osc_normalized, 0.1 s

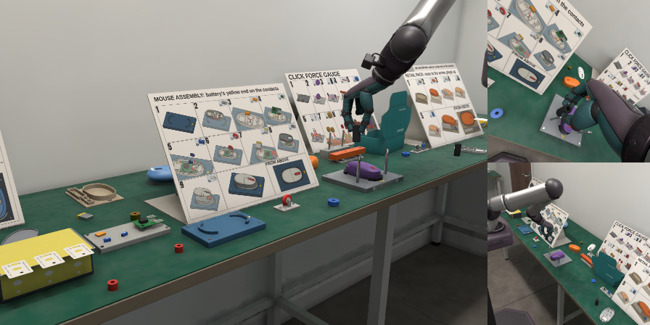R 452 98 969, 0 0 -100, 100 -5 0, 11, tips 14 32 124, 23 59 125, 6 57 125, -10 43 56, -22 42 51. Base. Camera -227 1056 1187, 73 -63 -27, -65 -76 1

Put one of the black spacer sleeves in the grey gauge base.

[-0.001, -0.044, -0.065, 0.001, 0.000, -0.070, 1.00, 0.000, 0.000, 0.000, 0.000, 0.000, 0.000, 0.000, 0.000, 0.000, 0.000, 0.000, 0.000, 0.000, 0.000, 0.000, 0.000, 0.000, 0.000]
